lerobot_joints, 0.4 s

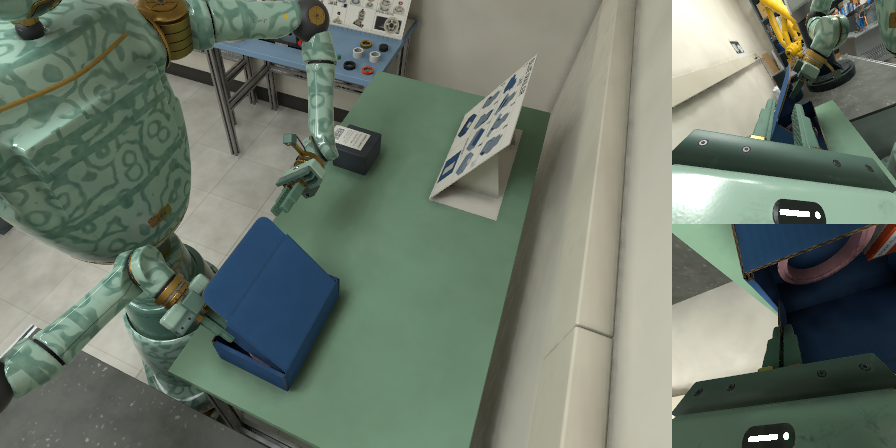R joints 45 38 -95 124 14 -102 129, 402 -113 918, 82 6 -56, -3 100 6, 2. L joints 84 58 -136 104 -127 -63 173, 356 149 1007, 13 -99 1, -74 -10 -67, 24. Torso joints 406. Base. Camera 772 -327 1726, -32 54 -78, 87 50 -1
{"right_j1.pos": 45.4, "right_j2.pos": 37.7, "right_j3.pos": -95.4, "right_j4.pos": 124.2, "right_j5.pos": 13.8, "right_j6.pos": -102.1, "right_j7.pos": 128.8, "right_grip.pos": 2, "left_j1.pos": 83.8, "left_j2.pos": 58.0, "left_j3.pos": -135.8, "left_j4.pos": 104.0, "left_j5.pos": -127.0, "left_j6.pos": -63.1, "left_j7.pos": 172.6, "left_grip.pos": 22, "t1.pos": 406.3, "forward.pos": 0.0, "left.pos": 0.0, "turn_left.pos": 0.0}

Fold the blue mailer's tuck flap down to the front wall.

{"right_j1.pos": 45.7, "right_j2.pos": 37.9, "right_j3.pos": -95.3, "right_j4.pos": 124.4, "right_j5.pos": 14.5, "right_j6.pos": -101.6, "right_j7.pos": 128.6, "right_grip.pos": 3, "left_j1.pos": 87.9, "left_j2.pos": 55.0, "left_j3.pos": -140.0, "left_j4.pos": 103.0, "left_j5.pos": -125.9, "left_j6.pos": -65.3, "left_j7.pos": 172.3, "left_grip.pos": 22, "t1.pos": 405.7, "forward.pos": 0.0, "left.pos": -0.2, "turn_left.pos": 0.0}
